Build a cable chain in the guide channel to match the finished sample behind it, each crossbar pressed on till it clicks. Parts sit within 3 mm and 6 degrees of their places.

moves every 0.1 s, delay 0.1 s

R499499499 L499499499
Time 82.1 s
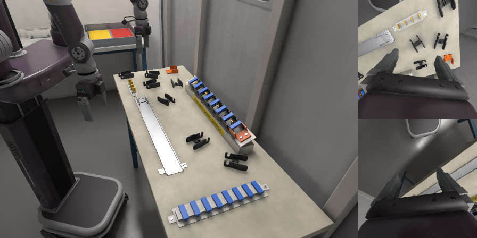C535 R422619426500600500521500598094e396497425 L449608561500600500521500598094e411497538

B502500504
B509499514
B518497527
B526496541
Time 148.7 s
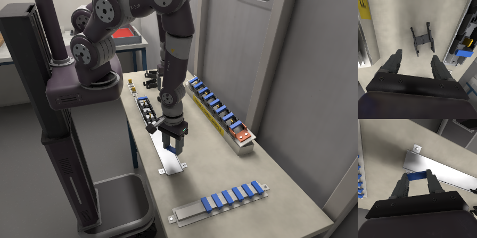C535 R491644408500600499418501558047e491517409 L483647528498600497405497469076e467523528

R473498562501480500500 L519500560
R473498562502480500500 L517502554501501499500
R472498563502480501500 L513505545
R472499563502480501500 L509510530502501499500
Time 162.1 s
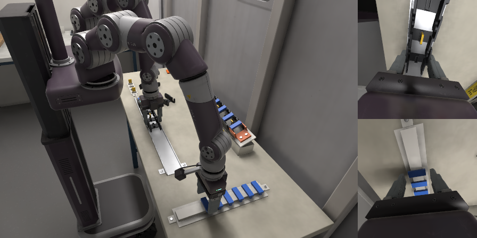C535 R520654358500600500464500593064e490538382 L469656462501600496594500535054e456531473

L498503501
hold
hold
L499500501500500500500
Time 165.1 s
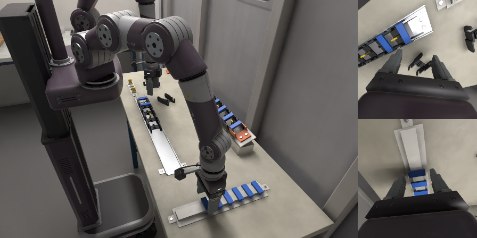C535 R520654358500600500464500593064e490538382 L464646519500600499521501598075e453520517

L489503564501468500500
L489505563501468500500
L490507561501470500500
L491509553502474500500
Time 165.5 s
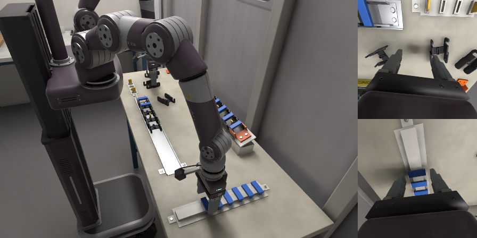C535 R520654358500600500464500593064e490538382 L462647547500600498474502597075e450520540

L492511541502479501500
L494513525501487501500
L495513511501494500500
L496508503
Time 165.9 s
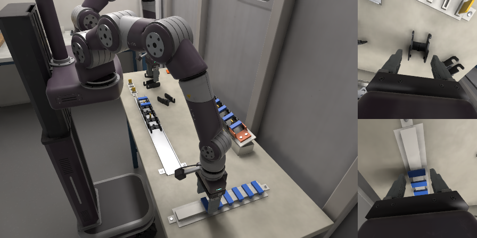C535 R520654358500600500464500593064e490538382 L460651562500600499450501587075e451524556

hold
hold
hold
L500505501500499500500
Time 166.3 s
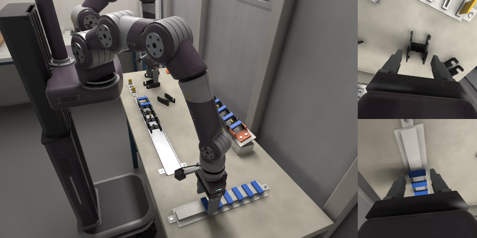C535 R520654358500600500464500593064e490538382 L459652562500600500449500586075e452526557

L500510500
L500511500
L500510500
L499508500
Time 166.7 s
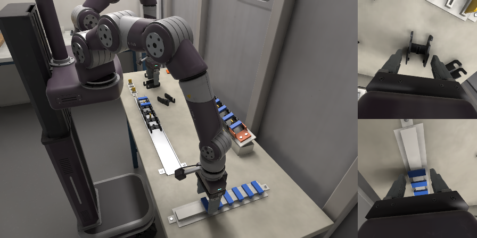C535 R520654358500600500464500593064e490538382 L460657562499600500449500586075e453529557

L498506500
L499504501
L499502501500500499460
L499500500500500500460
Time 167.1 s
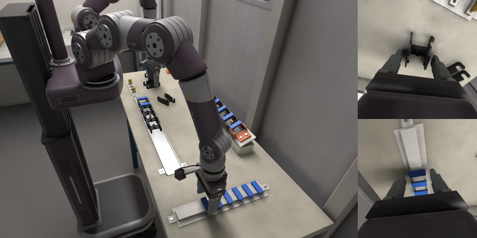C535 R520654358500600500464500593064e490538382 L460659562500600500449500586075e453533557

L499499501500500500460
L499500500500500500490
L499498501500500499490
L498488499500500500490
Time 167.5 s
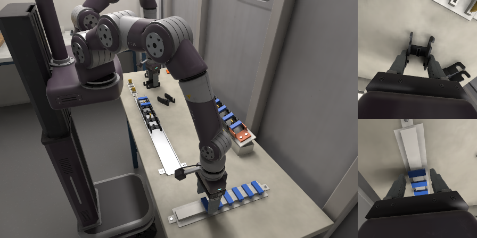C535 R520654358500600500464500593064e490538382 L460659562500600500449500586054e453533557

L498477496500499500500
L500468484500494500500
L502464469500489500500
L505472454499484500500
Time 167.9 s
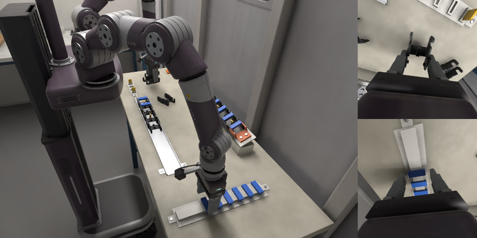C535 R520654358500600500464500593064e490538382 L460649557501600501443500582054e452524554

L508485444499480500500
L509494439499478500500
L510497439499478500500
L510497439498478500500
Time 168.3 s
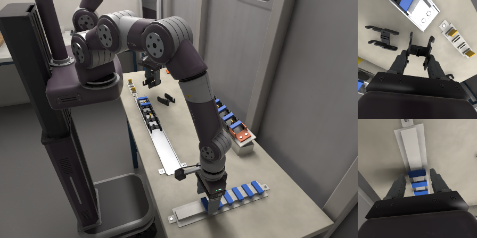C535 R520654358500600500464500593064e490538382 L463643533500600502422499562054e455517533

L510498438498478500500
L509498438498478499500
L507498441498479499500
L504498457498485500500
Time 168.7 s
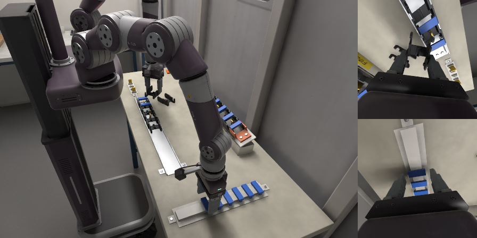C535 R520654358500600500464500593064e490538382 L467643506500600501406500533054e458516510

L503499474499491500500
L503500484499494499500
L502500486499495500500
L501499485499495500500
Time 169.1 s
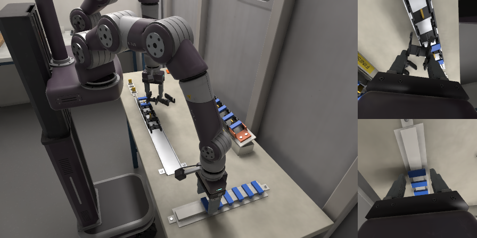C535 R520654358500600500464500593064e490538382 L468643495500600500402500520054e459516498

L501500484500494500500
L501500484499495500500
L501500484500495500500
L503500469500489500500e494503479
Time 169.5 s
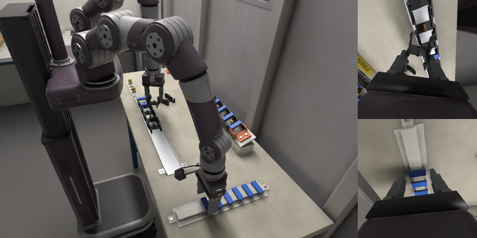C535 R520654358500600500464500593064e490537382 L469643487500600500401500511054e460517491

L506500449500482500500e485506465
L507499434501476500500
L509497426502472500500
L510500431502474499500
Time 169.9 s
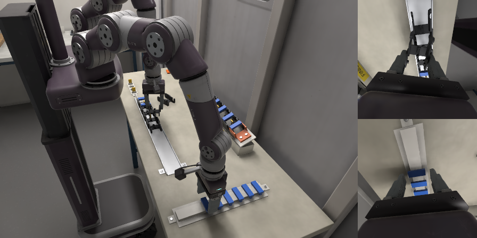C535 R520654358500600500464500593064e490538382 L471644469499600499401499490054e457519482

L506505449500482499500
L503510470498489500500
L502512485498494500500
L501508494
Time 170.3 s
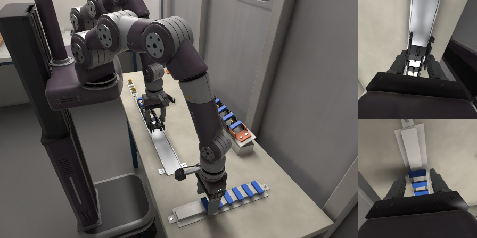C535 R520654358500600500464500593064e490538382 L474648449500600501406500466054e452526469

hold
hold
hold
hold
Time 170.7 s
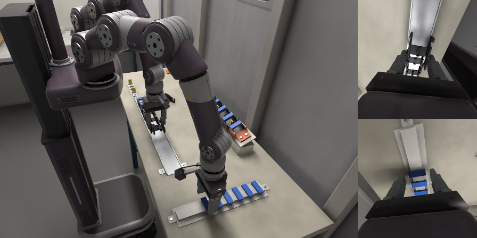C535 R520654358500600500464500593064e490538382 L474649448500600500406500465054e452528468

R498500500 L499500500500499500500
R498501500 L500501499
R498503499 L500502499
R498503499 L499502500
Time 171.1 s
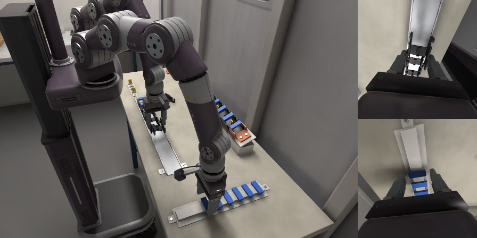C535 R519655358500600500464500593064e490538382 L474650448500600500407500464054e452529467

R498503499 L498501500
R499503500 L499501500
R499504501 L499503500
R499504501 L499504501
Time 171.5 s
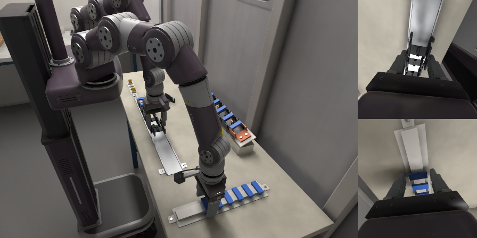C535 R519657358500600500464500593064e490540381 L474651448500600500407500464054e452530467

L499505501
L499505501
L499505500
L498504500
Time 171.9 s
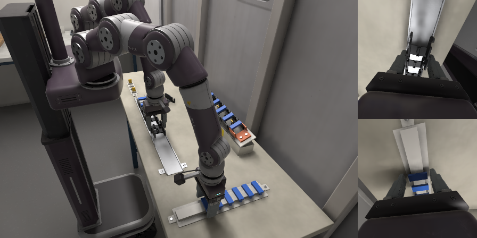C535 R519658358500600500464500593064e490541381 L474653448500600500407500464054e453532467

L498504501
L498505501
L498505501
L499505501
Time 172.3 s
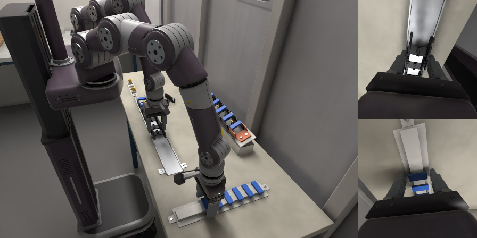C535 R519658358500600500464500593064e490541381 L474656448500600500407500464054e453534466

L499505501
L498505501
L498504501
hold
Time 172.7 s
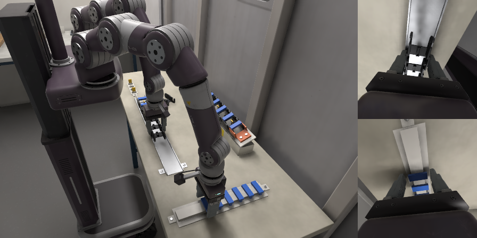C535 R519658358500600500464500593064e490541381 L474658448500600500407500464054e454536466

hold
R499499501500500500460 L499500501500500500521
R499499501500500500460
R499499501500500500460
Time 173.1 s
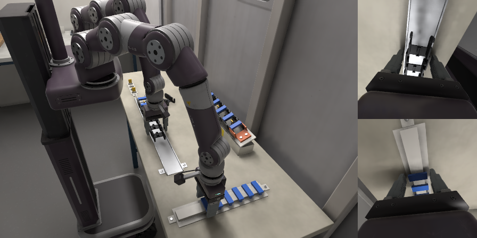C535 R519658358500600500464500593047e490541381 L474659448500600500407500464075e454537466

R499499500500500500490
R498496500500500500490 L499496500
R498488501500500500490 L498488500
R497478505500499499500 L498479504500501500500
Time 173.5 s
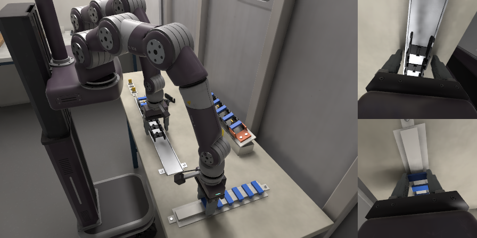C535 R519657358500600500464500593047e490541381 L474658448500600500407500464075e454536466

R491470517500494500500 L500472519500506500500
R484467532500488500500 L502472536500511500500
R476477547500483500500 L503481553500516500500
R471489556501480501500 L503491564500520500460
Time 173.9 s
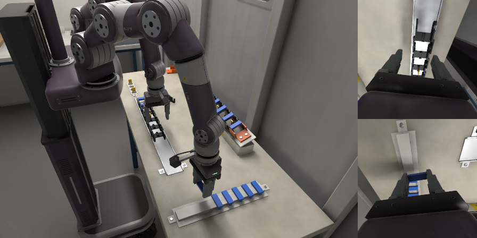C535 R515645367501600499453501588047e488528386 L475647458500600500403500475075e454525472

R470497559501478501500 L503497567500522500460
R470499560501478501500 L500500567501522500471
R470498560501478501500 L495501567501523500500
R470498560501478500500 L490501566501523500500
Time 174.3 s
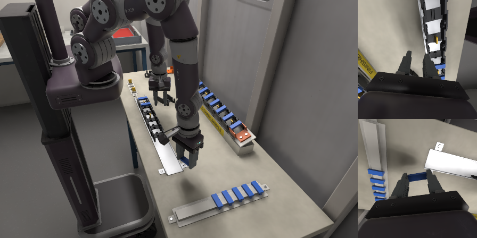C535 R503644393500600499428501569047e488519398 L476646487500600499400500508032e461520490

R471499555501480500500 L487500561501522500500
R473499550500482501500 L485499555500521501500
R473500551500481501500 L482497554500521501500
R473501556501479500500 L476497557501522500500
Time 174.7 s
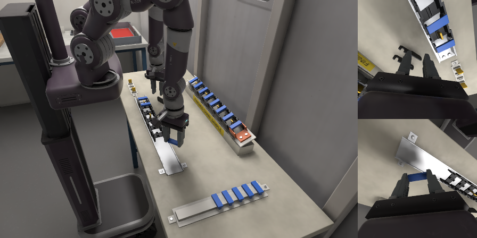C535 R492643416500600499411500545047e490516415 L470646512500600499408501540032e465519511

R472500560501478500500 L468498558501524500500
R469499560501478500500 L460498556501524500500
R468498560502478500500 L455499553501523500500
R469498561502477501500 L451500550502522500500
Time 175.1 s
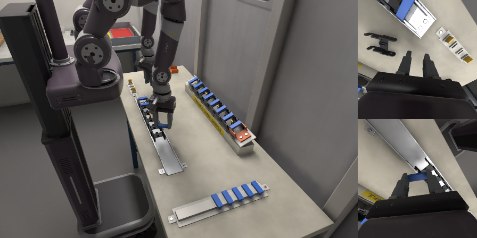C535 R479643445501600498400501510047e486517449 L454645540500600498430502572032e457518542

R470500560502477501500 L449500547502522500500
R471502560502478501500 L447500544502522501500
R473504555502480501500 L450501538502520501500
R476506547501482501500 L458502531501516501500
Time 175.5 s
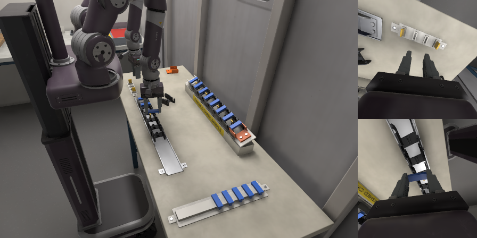C535 R468644468501600499402501481047e473517469 L435645557501600499454502589032e444519562

R483510533501487501500 L472507519501511501500
R491514518501493501500 L489514507
R498512507 L498514500
hold
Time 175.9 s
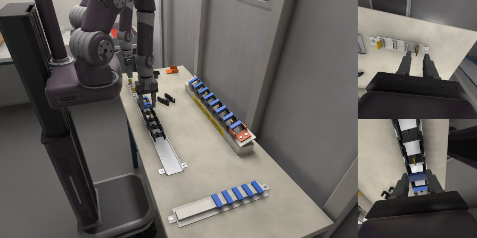C535 R462648480500600499406500465047e463521482 L425650565501600499466501594032e431523575

hold
hold
hold
hold
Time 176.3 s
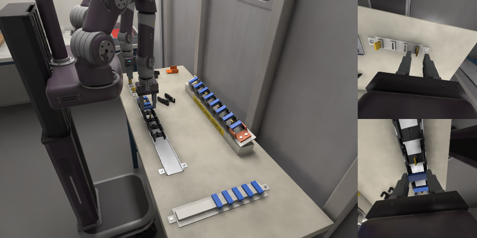C535 R462649481500600500406500465047e463522483 L425651564500600499465501594032e432525575

R500500499
R501500498 L501499497
R500500498
hold
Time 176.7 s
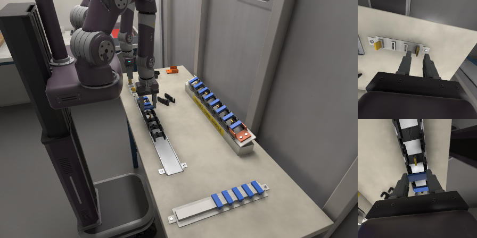C535 R462649480500600500406500465047e463522482 L426651564500600500465500594032e432525575

hold
hold
R500501498 L500501499
R500503498501499500500 L500502500500501500500
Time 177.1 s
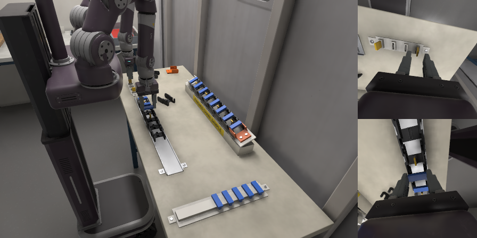C535 R462650480500600499406500465047e464523483 L426651564500600499465501594032e432525575

R500503498 L500503500
L500503499
R499501499 L500504497501501500500
R499502499 L499504497
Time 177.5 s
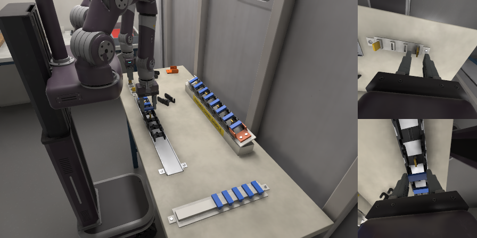C535 R462651480500600500407500464047e464524483 L426653564500600500466501594032e433526576

R500503499 L499504498500500500500
R500503499 L499504499
R499503499 L499504499
R499503499 L499503499
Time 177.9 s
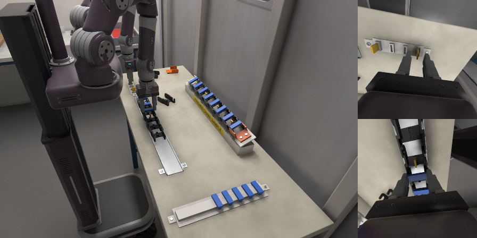C535 R462652480500600500407500464047e464525484 L426655564500600500467500594032e434530577

R499503499 L500503499
R499504499 L500503499
R500503499 L499502499
R499504499500500500500 L499501499
